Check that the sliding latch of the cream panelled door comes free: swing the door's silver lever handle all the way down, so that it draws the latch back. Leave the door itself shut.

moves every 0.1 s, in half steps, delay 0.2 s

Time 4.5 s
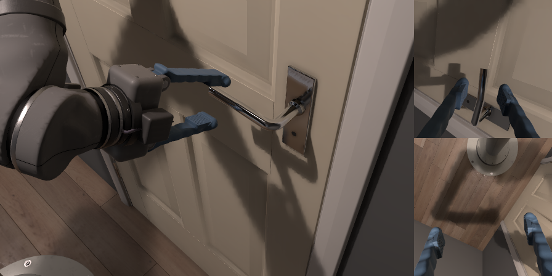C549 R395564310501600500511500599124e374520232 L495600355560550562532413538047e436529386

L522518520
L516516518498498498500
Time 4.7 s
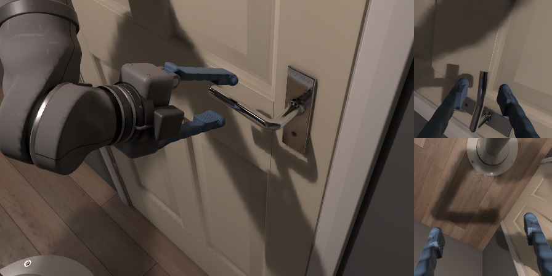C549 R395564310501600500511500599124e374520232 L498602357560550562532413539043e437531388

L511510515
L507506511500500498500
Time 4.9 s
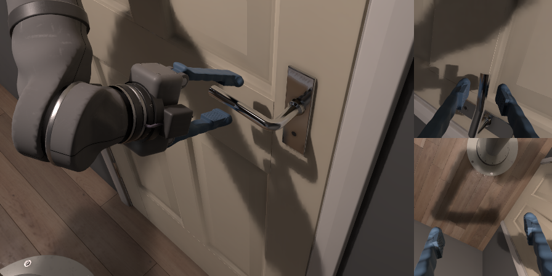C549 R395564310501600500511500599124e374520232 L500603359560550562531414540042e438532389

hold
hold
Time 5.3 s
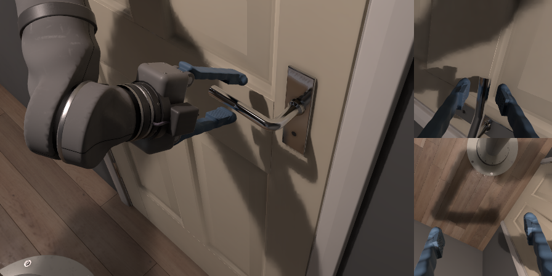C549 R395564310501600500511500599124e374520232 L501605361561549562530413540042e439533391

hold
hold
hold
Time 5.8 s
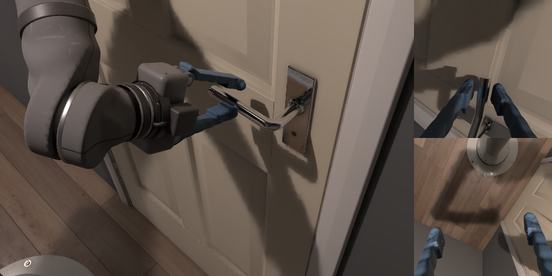C549 R395564310501600500511500599124e374520232 L501605361561549562530413540027e439533391

hold
hold
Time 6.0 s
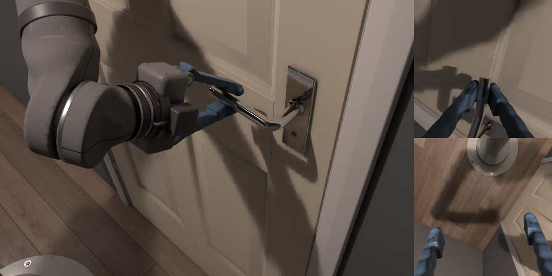C549 R395564310501600500511500599124e374520232 L501605361561550562530413540011e439533391

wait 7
L500500500498500498500
L500502502496500496500
L500506502495500493500
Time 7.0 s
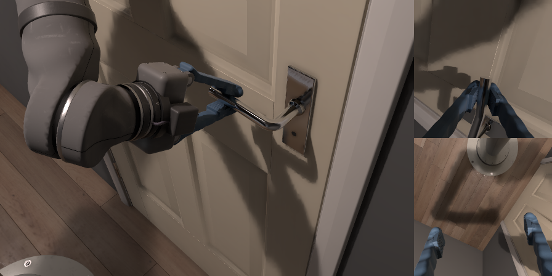C549 R395564310501600500511500599124e374520232 L501605361561550562530414540007e439533391

L500510500491498491500
L500512500489498489500
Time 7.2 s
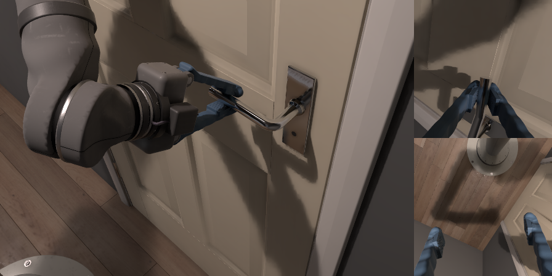C549 R395564310501600500511500599124e374520232 L501605361561550561530414541007e439533391

L500512500489500489500
L500512500489500489500
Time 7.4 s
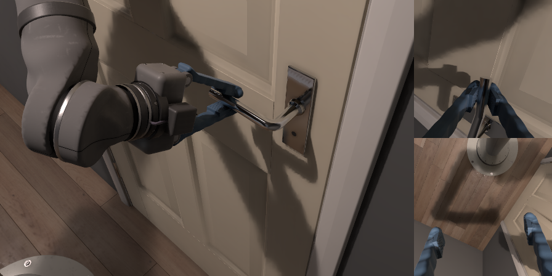C549 R395564310501600500511500599124e374520232 L501606361562550560527414543007e439533392

L500514498487500489500
L502516498487500487500e507516515
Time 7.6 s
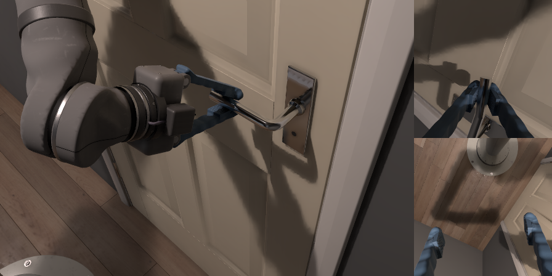C549 R395564310501600500511500599124e374520232 L501606361564549559525414545007e439533393

L502516496487498487500e508522517
L502514498489500489500e508526517
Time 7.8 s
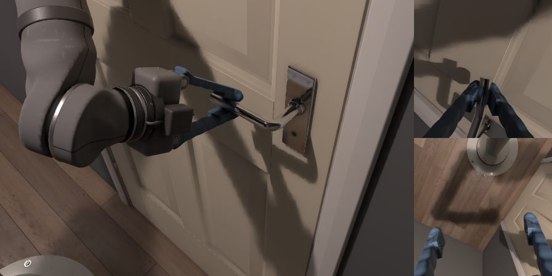C549 R395564310501600500511500599124e374520232 L501607361565549557522415548007e439534394

L502514496489500489500e507522515
L502514496489500489500
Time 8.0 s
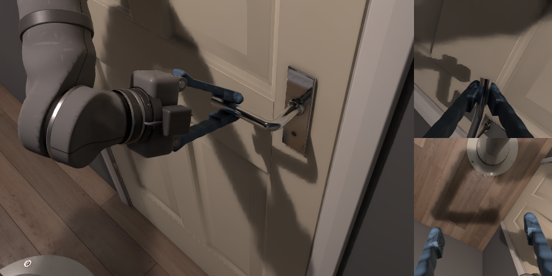C549 R395564310501600500511500599124e374520232 L502609360568548555517416552007e440536395

L502514496489500489500
L502514496489500489500
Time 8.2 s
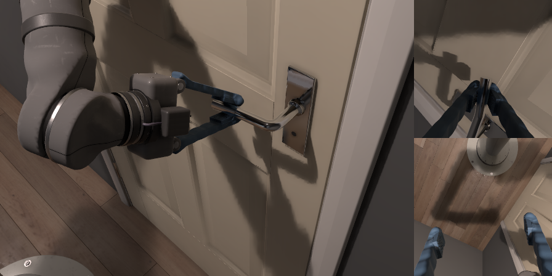C549 R395564310501600500511500599124e374520232 L502610360569548554515417554007e441537397

L502514496489500489500
L504512496489500489500
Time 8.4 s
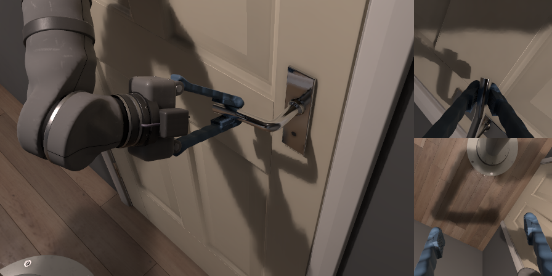C549 R395564310501600500511500599124e374520232 L502611360571547552511419558007e441538397

L505512494489500489500
L504512496489500489500
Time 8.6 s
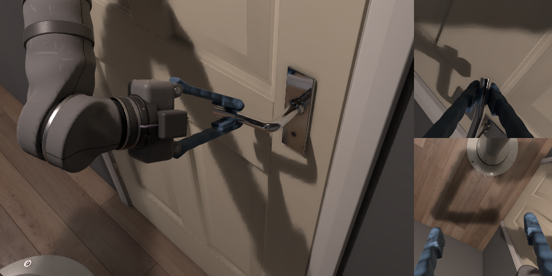C549 R395564310501600500511500599124e374520232 L502612359573546550509421560007e441539398

L504510496491500491500
hold
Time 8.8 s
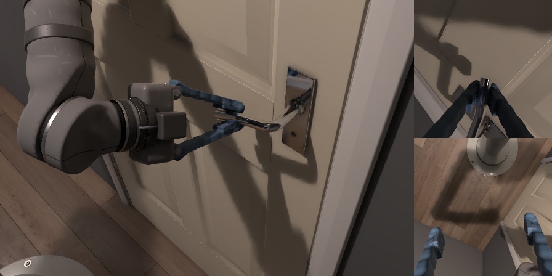C549 R395564310501600500511500599124e374520232 L503613359574546549506423563007e441540398

hold
hold
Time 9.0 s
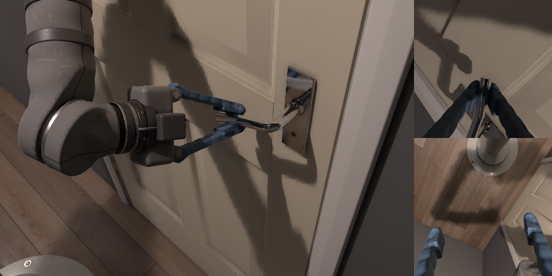C549 R395564310501600500511500599124e374520232 L503614359576545547503425566007e441540398

L502504498498500498500
L504506498494500495500
L504508496493500493500
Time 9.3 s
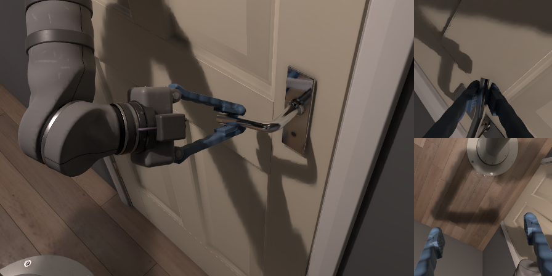C549 R395564310501600500511500599124e374520232 L503614359577544547502426567007e441541398

L504508496493500493500e503516508
L503506494493500493500e505522513
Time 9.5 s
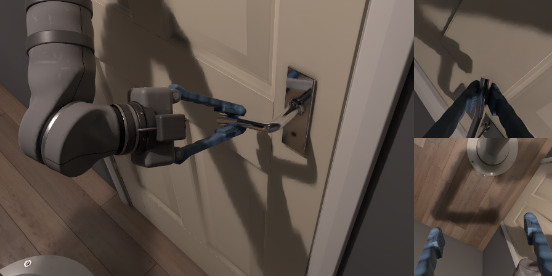C549 R395564310501600500511500599124e374520232 L503614359577544546502426567007e441541398

L503506494493500493500e505526515
L505508494493500491500e503522510
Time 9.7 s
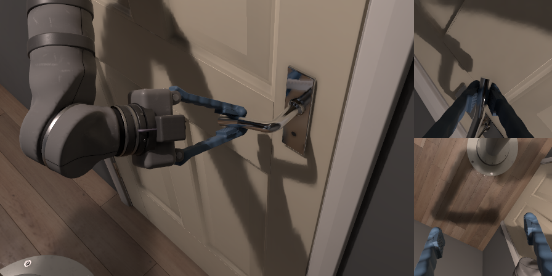C549 R395564310501600500511500599124e374520232 L504615358578543545499428569007e442542399

L504508496491500491500
L506508497493500491500
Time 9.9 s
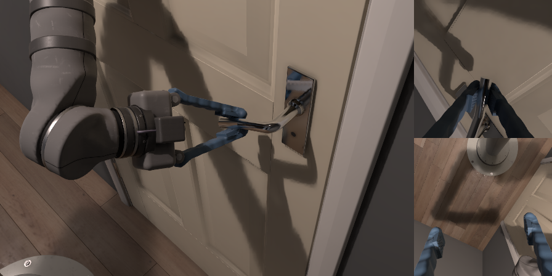C549 R395564310501600500511500599124e374520232 L504615358579542544498430571007e442544400

L504506496493500493500
L504506496493500493500
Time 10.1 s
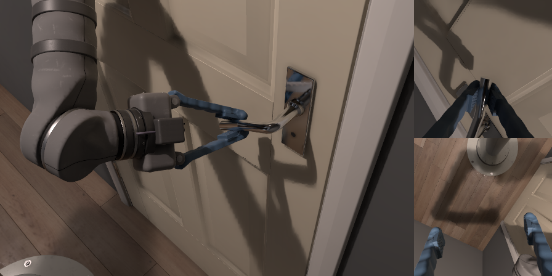C549 R395564310501600500511500599124e374520232 L504616357580541543496432573007e442546401

L505508494493500491500
L505508494491500491500
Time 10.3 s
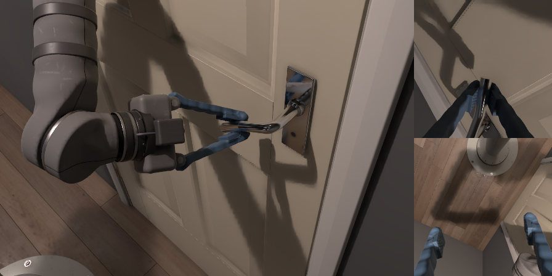C549 R395564310501600500511500599124e374520232 L504617357581540542494433574007e442547401

L505508494491500491500
L504506496493500493500
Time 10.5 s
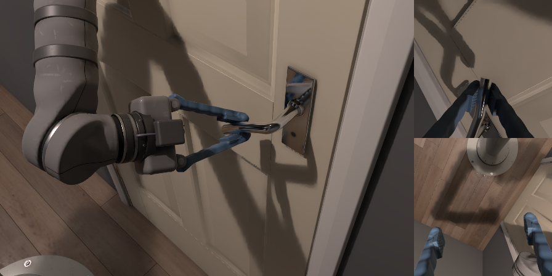C549 R395564310501600500511500599124e374520232 L505617357582539541493435576007e442547401

L504504496493500493500
L505506494493500491500
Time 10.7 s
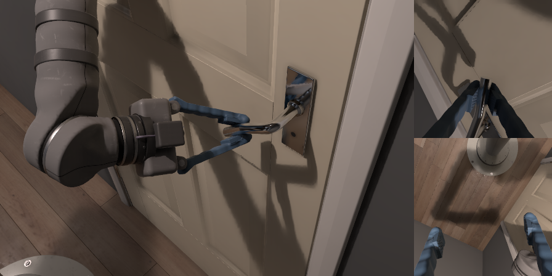C549 R395564310501600500511500599124e374520232 L505618357583538541491437577007e442548401

L507506495491500491500
L507506495489502491500
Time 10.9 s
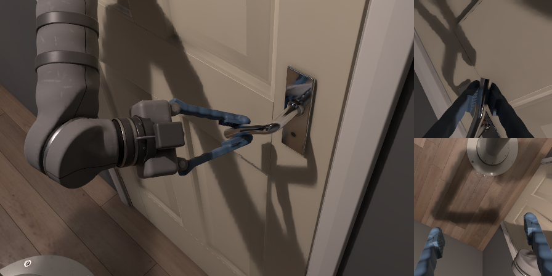C549 R395564310501600500511500599124e374520232 L505618356584537540490439578007e443549401

L500500500502500502500
hold
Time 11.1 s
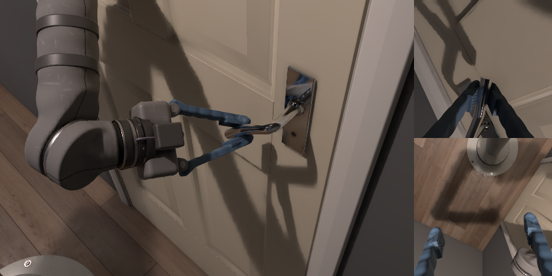C549 R395564310501600500511500599124e374520232 L506618356585536540488440579008e442549400

hold
hold
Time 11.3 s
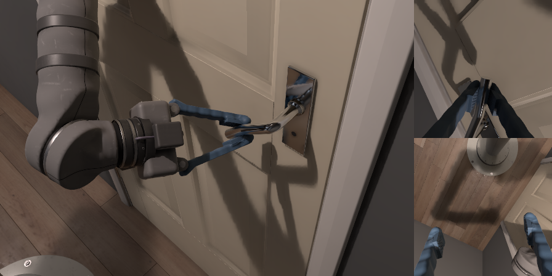C549 R395564310501600500511500599124e374520232 L506618356585535539488441580007e443549401

hold
L502502498
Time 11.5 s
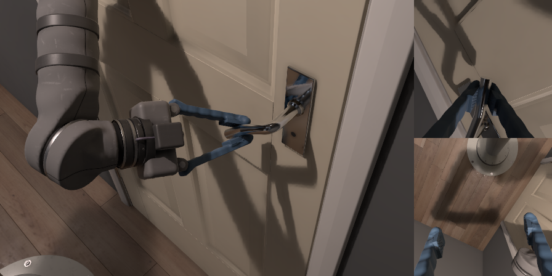C549 R395564310501600500511500599124e374520232 L506618356584536540489439579007e443549401

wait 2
L500500500502500502500
L498498502504500504500
L498496502505500507500
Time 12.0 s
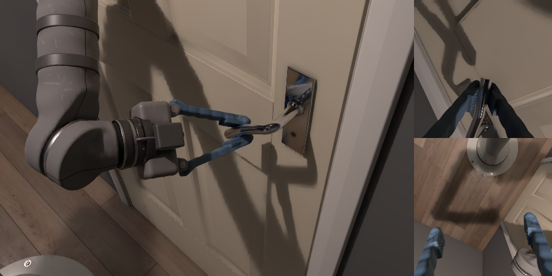C549 R395564310501600500511500599124e374520232 L506618356584536540489440579007e443549400

L496496504507500509500
L494494503509500511500
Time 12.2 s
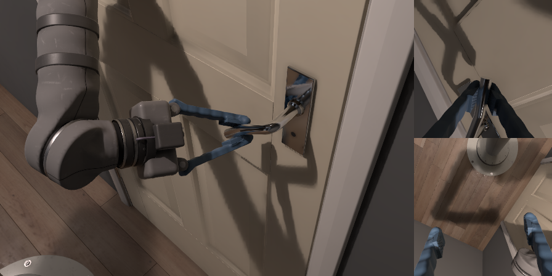C549 R395564310501600500511500599124e374520232 L506618356584536540489439578007e443549401

L496492504511500511500
L494490503511500513500
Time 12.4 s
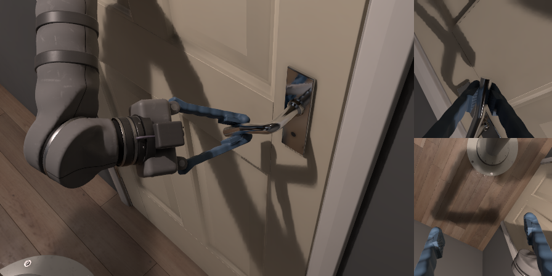C549 R395564310501600500511500599124e374520232 L505618357583538541491437577007e442548401

L495490506513500513500
L495490506513500513500
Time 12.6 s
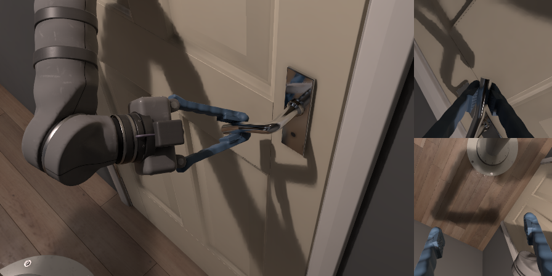C549 R395564310501600500511500599124e374520232 L505617357582539542493434575007e442547401

L495488506513500513500
L495488506513500513500
